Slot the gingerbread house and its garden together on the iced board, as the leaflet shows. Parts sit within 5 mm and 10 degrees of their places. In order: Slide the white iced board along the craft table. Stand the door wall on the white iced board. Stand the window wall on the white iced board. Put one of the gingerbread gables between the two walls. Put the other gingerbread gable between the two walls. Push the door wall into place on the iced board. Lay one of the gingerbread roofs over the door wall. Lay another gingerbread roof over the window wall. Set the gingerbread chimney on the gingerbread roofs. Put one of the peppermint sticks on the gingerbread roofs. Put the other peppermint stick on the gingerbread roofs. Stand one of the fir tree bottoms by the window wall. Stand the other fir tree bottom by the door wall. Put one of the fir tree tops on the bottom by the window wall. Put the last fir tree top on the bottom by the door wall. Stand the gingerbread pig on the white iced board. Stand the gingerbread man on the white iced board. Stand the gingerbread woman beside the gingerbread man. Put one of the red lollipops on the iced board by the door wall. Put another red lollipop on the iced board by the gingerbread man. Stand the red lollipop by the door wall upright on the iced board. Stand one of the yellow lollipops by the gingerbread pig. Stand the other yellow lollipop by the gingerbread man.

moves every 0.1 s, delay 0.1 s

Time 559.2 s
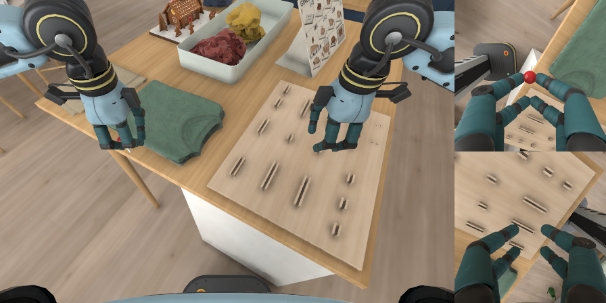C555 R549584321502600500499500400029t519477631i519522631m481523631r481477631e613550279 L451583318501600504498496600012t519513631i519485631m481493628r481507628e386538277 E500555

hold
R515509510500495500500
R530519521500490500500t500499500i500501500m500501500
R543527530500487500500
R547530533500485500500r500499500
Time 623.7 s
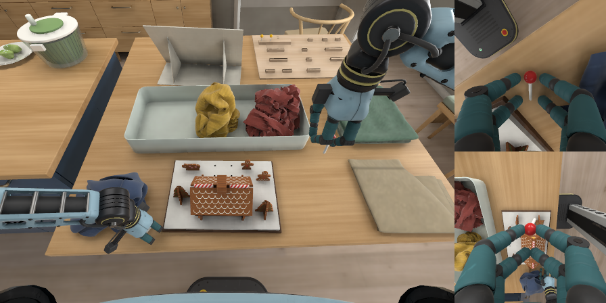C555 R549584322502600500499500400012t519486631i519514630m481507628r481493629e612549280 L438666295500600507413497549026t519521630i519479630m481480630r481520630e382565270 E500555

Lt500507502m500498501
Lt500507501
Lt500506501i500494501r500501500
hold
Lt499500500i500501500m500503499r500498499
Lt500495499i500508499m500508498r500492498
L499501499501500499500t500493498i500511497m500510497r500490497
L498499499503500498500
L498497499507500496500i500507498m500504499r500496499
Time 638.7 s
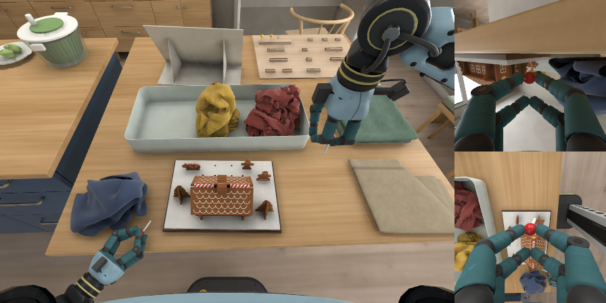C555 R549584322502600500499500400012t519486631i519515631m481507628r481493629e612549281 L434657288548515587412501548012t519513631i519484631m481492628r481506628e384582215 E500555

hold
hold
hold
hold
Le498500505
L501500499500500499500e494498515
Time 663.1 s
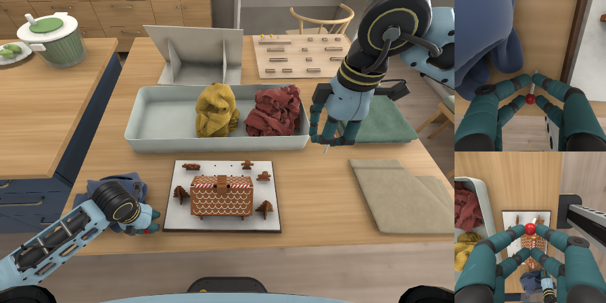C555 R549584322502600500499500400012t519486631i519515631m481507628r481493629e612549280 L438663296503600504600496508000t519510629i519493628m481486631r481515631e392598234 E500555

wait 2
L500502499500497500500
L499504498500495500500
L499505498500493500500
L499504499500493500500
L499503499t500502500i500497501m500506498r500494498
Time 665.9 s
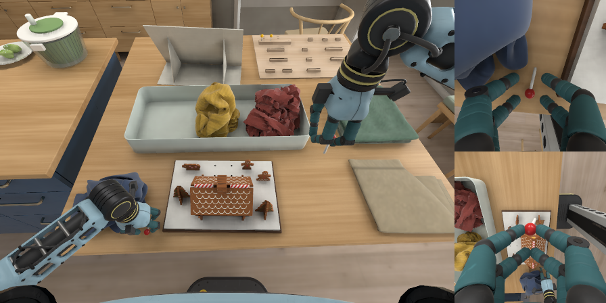C555 R549584322502600500499500400012t519486631i519515631m481507628r481493629e612549280 L438661296503600504599496514029t519523631i519477631m481478631r481522631e392598233 E500555

L500492498500541500500
L500495498500545500500
L499496498500546500500
L499497498500546500500
L500497497500546500500
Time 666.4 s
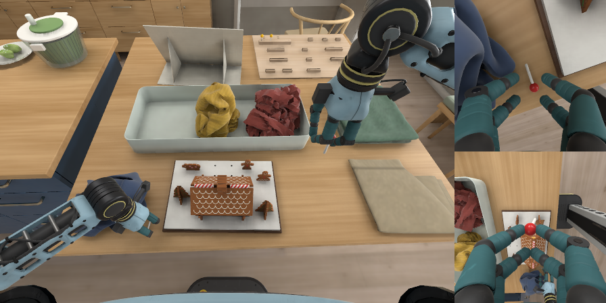C555 R549584322502600500499500400012t519486631i519515631m481507628r481493629e612549280 L437658296504600502590497456029t519523631i519477631m481477631r481522631e387592237 E500555

L500498498500546499500
L500499498500546499500
L500499498500546499500
L500499498500546500500
L500499498500546500500
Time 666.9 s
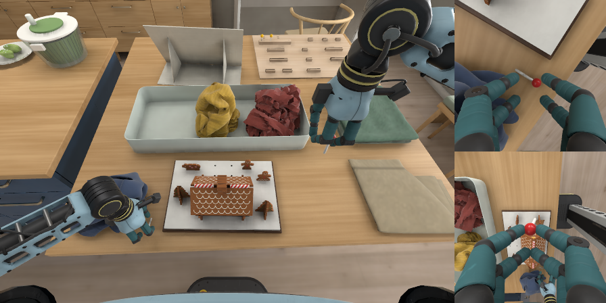C555 R549584322502600500499500400012t519486631i519515631m481507628r481493629e612549280 L437657295505600499543497410029t519523631i519477631m481477631r481522631e383587241 E500555

L500499499501546502500
L500498499503546503500
L501498499504546504500
L501499499505546505500
L501499499505546505500
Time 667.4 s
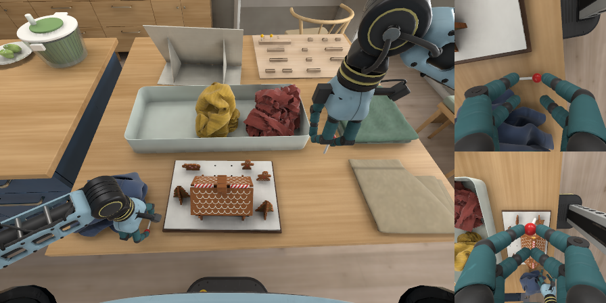C555 R549584322502600500499500400012t519486631i519515631m481507628r481493629e612549280 L437657295500600500477500403029t519523631i519477631m481477631r481523631e381584244 E500555

L501500500505546505500
L501500500505545505500
L501500500505545505500
L500500500505545505500
L500501500504546505500
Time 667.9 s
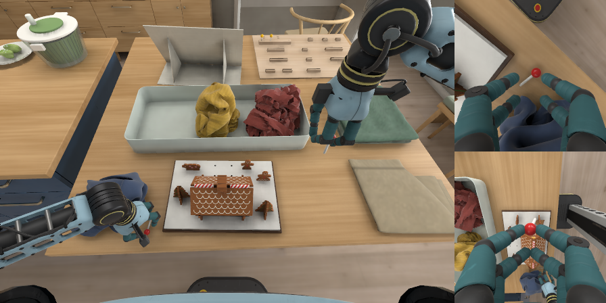C555 R549584322502600500499500400012t519486631i519515631m481507628r481493629e612549280 L437657296496599509421502439029t519523631i519477631m481477631r481523631e380582246 E500555

L500503499504546505500
L500504500505544505500m500499500
L500506500504536504500
L501507499503525503500
L501512499502514502500
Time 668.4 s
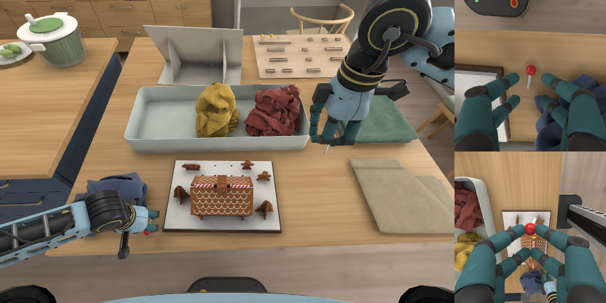C555 R549584322502600500499500400012t519486631i519515631m481507628r481493629e612549280 L438659297497598518400498496029t519523631i519477631m481477631r481523631e379579246 E500555

L500516499
L500514499500502500500
hold
hold
hold
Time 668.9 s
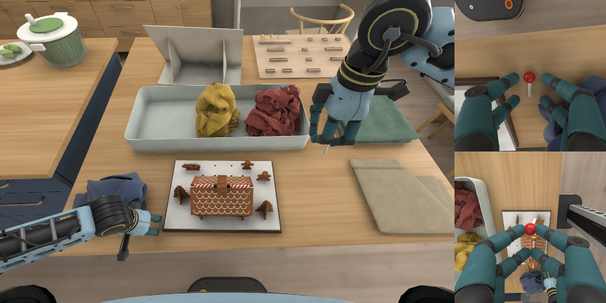C555 R549584322502600500499500400012t519486631i519515631m481507628r481493629e612549280 L438664297498598519400497504029t519523631i519477631m481477631r481523631e380581246 E500555

hold
L500498498508500500500
L501497497516500499500
L501495495522500499500
L502495495524500498500
L501495494524500498500
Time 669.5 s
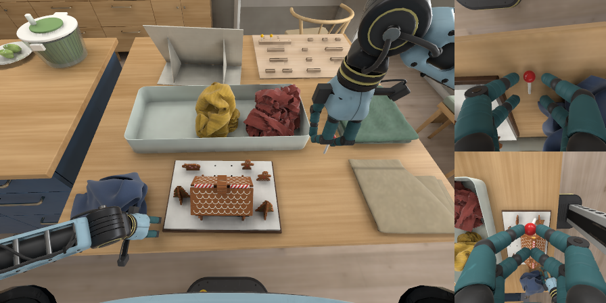C555 R549584322502600500499500400012t519486631i519515631m481507628r481493629e612549280 L438663296498595532400497504029t519523631i519477631m481477631r481523631e379579243 E500555

L501497495524500498500
L501498494524500498500
L501499494524500498500
L501499494524500498500
L501499494523500499500
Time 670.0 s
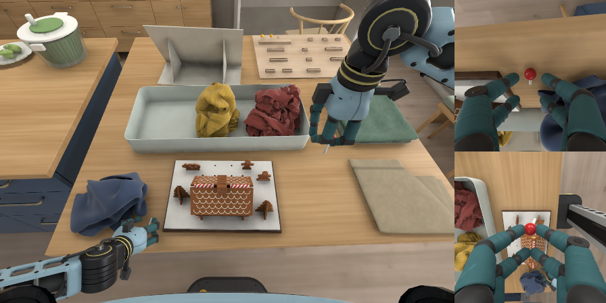C555 R549584322502600500499500400012t519486631i519515631m481507628r481493629e612549280 L438662295500578562400498503029t519523631i519477631m481477631r481523631e378577237 E500555

L501500495517500499500
L501500496
hold
hold
hold
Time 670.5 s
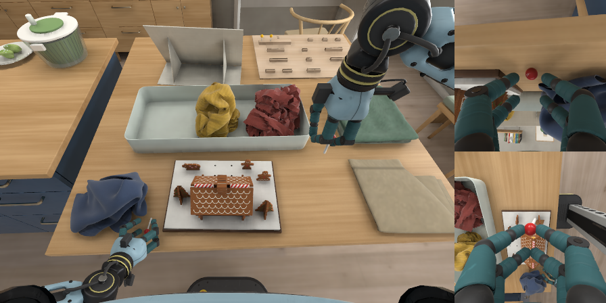C555 R549584322502600500499500400012t519486631i519515631m481507628r481493629e612549281 L438661293501563578400499502029t519523631i519477631m481477631r481523631e379580232 E500555

hold
L499500498507500500500
L499500496515500500500
L499501494521500499500e509515491
L499501494523500499500
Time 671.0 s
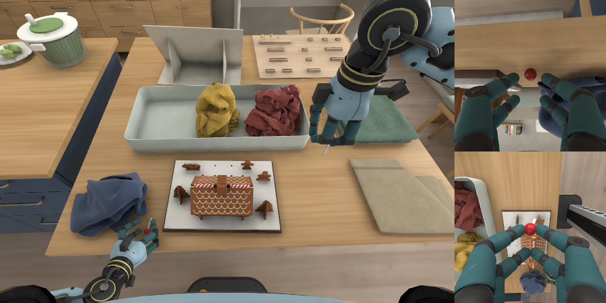C555 R549584322502600500499500400012t519486631i519515631m481507628r481493629e612549280 L438662293501555583400499502029t519523631i519477631m481477631r481523631e380581231 E500555

L500501494523500498500
L500501494523500498500
L500501494523500498500
L500501495522501499500
L500501496516501499500
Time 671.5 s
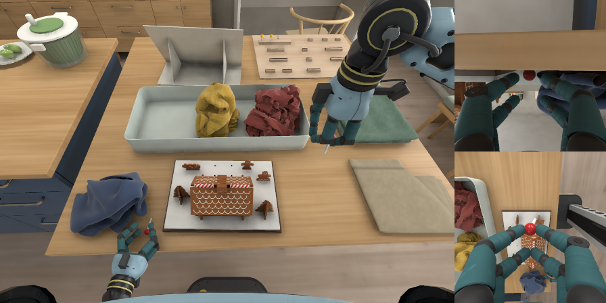C555 R549584322502600500499500400012t519486631i519515631m481507628r481493629e612549281 L437662291502525597400501502029t519523631i519477631m481477631r481523631e386590227 E500555

hold
hold
hold
hold
L501501499
L501503498
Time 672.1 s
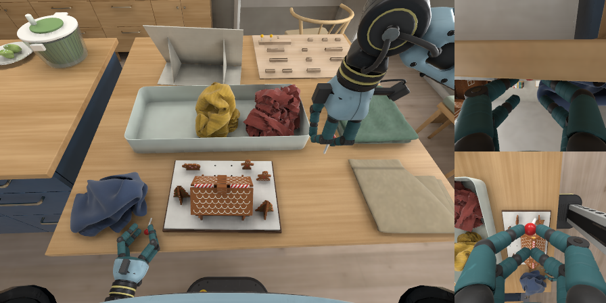C555 R549584322502600500499500400012t519486631i519515631m481507628r481493629e612549281 L437662290503514599400501503029t519523631i519477631m481477631r481523631e389594226 E500555

L501503498
hold
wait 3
L501500500t500494500i500507500m500506500r500495500
Lt500498500i500503500m500502500r500498500
Lt500496499i500508498m500508498r500493498
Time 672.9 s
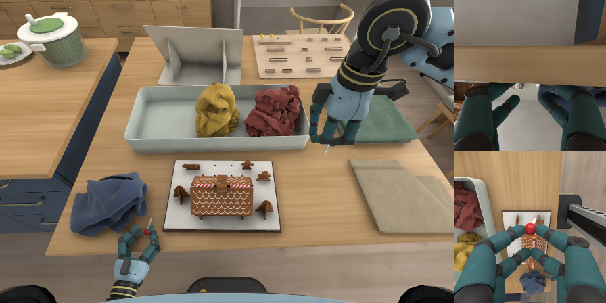C555 R549584322502600500499500400012t519486631i519515631m481507628r481493629e612549281 L437663290503514599400501503027t519522631i519478631m481477631r481522631e390594226 E500555

Lt500495500i500506500m500505500r500495500
L500499499t500496500
Lt500497501i500504501m500503501
Lt500501500i500499500m500504500r500497501
Lt500498499i500504498m500503499r500498499
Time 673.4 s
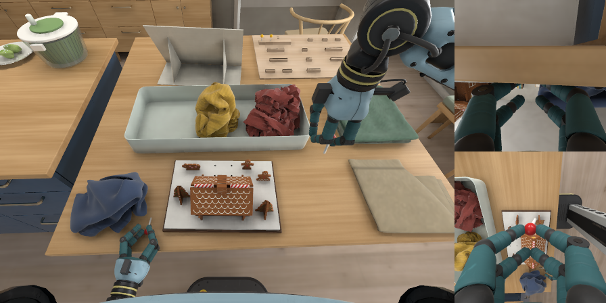C555 R549584322502600500499500400012t519486631i519515631m481507628r481493629e612549281 L438663290503514599400501503015t519516631i519485632m481484631r481516631e390595226 E500555

Lt500494497i500509496m500507497r500493497
Lt500493498i500511496m500507497r500492497
hold
hold
Lt500494498m500502499
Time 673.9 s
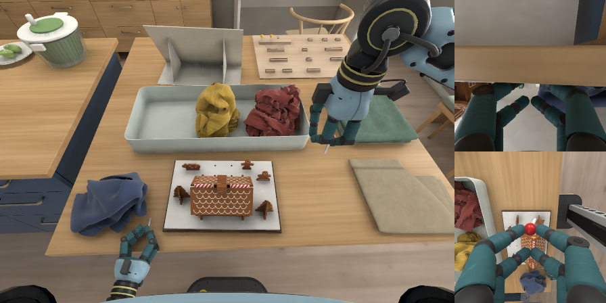C555 R549584322502600500499500400012t519486631i519515631m481507628r481493629e612549281 L438663290503514599400501503012t519515631i519486631m481492628r481508628e390594226 E500555

L500499499
L500497499
L500494499
L500491499
L500488499
L500484499
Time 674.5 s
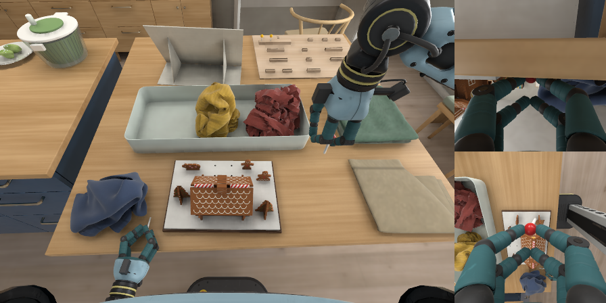C555 R549584322502600500499500400012t519486631i519515631m481507628r481493629e612549281 L438662290503515599400501503012t519515631i519486631m481493628r481507628e389593226 E500555

L499482500
L500481500
L500484500
hold
hold
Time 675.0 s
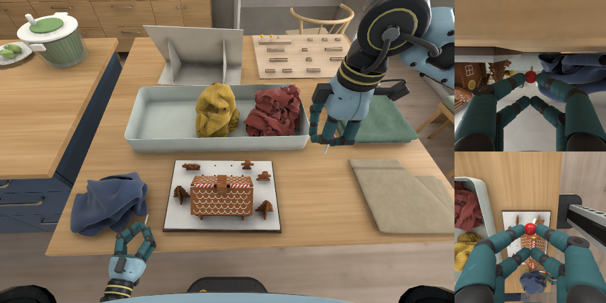C555 R549584322502600500499500400012t519486631i519515631m481507628r481493629e612549281 L438655290503515599400501503012t519515631i519486631m481493628r481507628e385589226 E500555

hold
hold
L501499501494500501500
L502498504487500501500
L502496506482500501500
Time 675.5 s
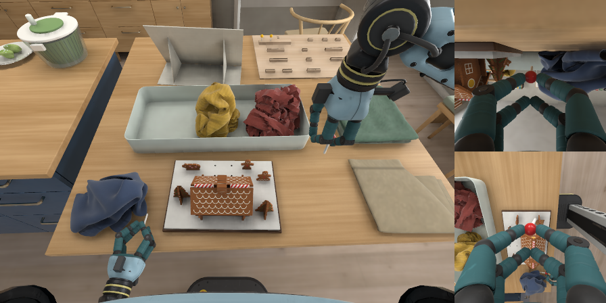C555 R549584322502600500499500400012t519486631i519515631m481507628r481493629e612549281 L438654291503518598400501503012t519515631i519486631m481493628r481507628e385588227 E500555

L503496507480500501500
L503495507480500501500
L503495507480500501500
L503494508480500501500
L503495509479500501500
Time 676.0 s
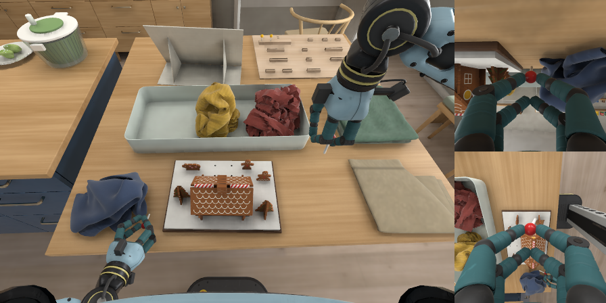C555 R549584322502600500499500400012t519486631i519515631m481507628r481493629e612549281 L438652294502545589400500502012t519515630i519486631m481493628r481507628e380580230 E500555

L504494511479501502500t500495499i500509497m500502500
L505495511479501502500t500497500m500503500r500498500
L505494513480501501500t500503502i500493503m500495503r500505503
L505494513480501501500t500501501i500497502m500499501r500500501
L506493514479501501500t500503502i500493503m500495502r500504502
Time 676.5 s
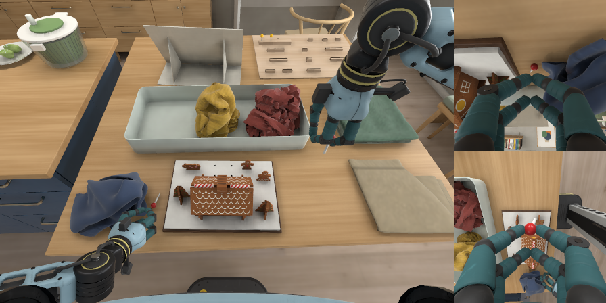C555 R549584322502600500499500400012t519486631i519515631m481507628r481493629e612549280 L440651299501570572400498503001t519510630i519493629m481492629r481509630e377575236 E500555

L506493516479501502500r500503501
L507493518479501502500i500497501
L507492519479501501500
L507492520479501501500
L507491522479501501500
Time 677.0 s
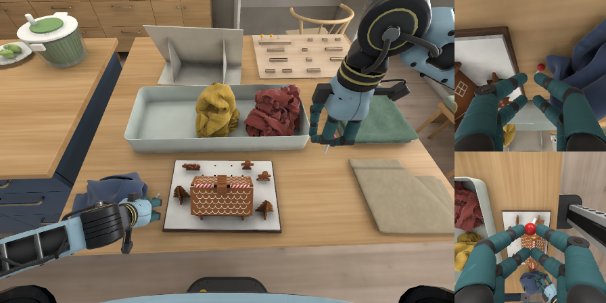C555 R549584322502600500499500400012t519486631i519515631m481507628r481493629e612549280 L442648307500588548400497505008t519512632i519488631m481488631r481512631e378577243 E500555

L507492523479501501500
L506491524480501501500
L506491524482502501500
L505491525485502501500
L504491526489502501500
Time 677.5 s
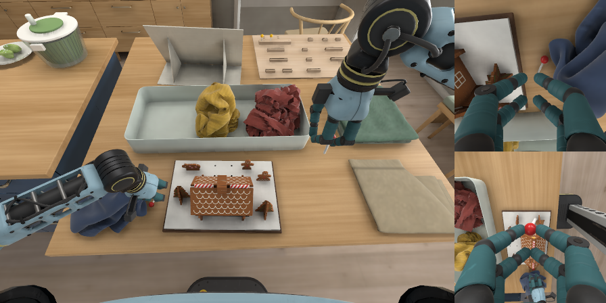C555 R549584322502600500499500400012t519486631i519515631m481507628r481493629e612549280 L445645317498598521400497508008t519512632i519488631m481488631r481512631e385586255 E500555

L504490528491502501500
L504489532493502501500
L505488535493503501500
L509488536493503501500
L513488534493503501500
